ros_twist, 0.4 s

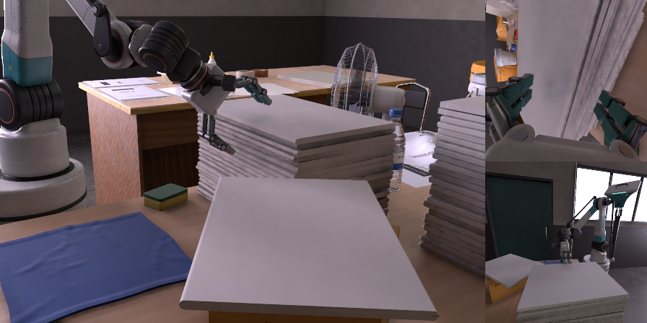R 398 -430 1118, 73 0 -68, -68 1 -73, 120. Camera -155 -1289 1362, 51 81 -30, 85 -53 1

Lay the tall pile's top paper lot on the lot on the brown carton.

twist: {linear: {x: 0.015, y: 0.002, z: -0.060}, angular: {x: -0.02, y: 0.01, z: 0.02}}
gripper: {position: 0.120}
